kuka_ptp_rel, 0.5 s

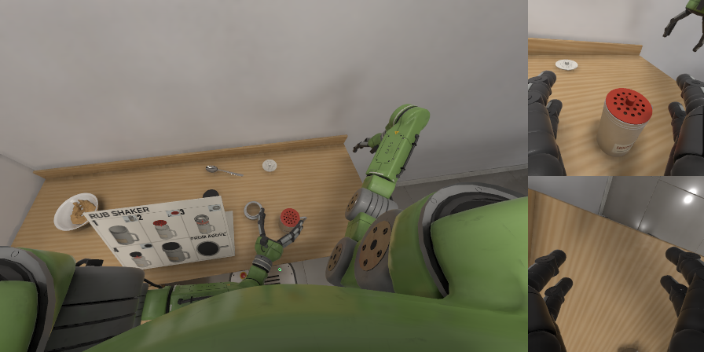R joints 39 2 61 48 135 128 -106, 478 -515 168, 12 -8 -99, -92 -37 -8, 109, tips 18 -63 147, 18 62 147, -18 62 147, -18 -62 147. L joints -94 -60 57 78 72 71 5, 279 -98 144, 84 -53 -16, -49 -85 20, 126, tips 19 74 147, 18 -74 147, -18 -74 147, -18 74 147. Torso joints 830. Base. Head -8 60. Camera 98 -10 800, 49 -7 -87, -14 -99 0

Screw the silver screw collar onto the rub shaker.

R: PTP_REL {A1 -9.88, A2 -10.95, A3 4.54, A4 6.16, A5 -0.69, A6 0.85, A7 -5.20}
R: GRIP(109.5)
L: PTP_REL {A1 4.26, A2 2.48, A3 -4.85, A4 -2.82, A5 -7.50, A6 -11.88, A7 6.02}
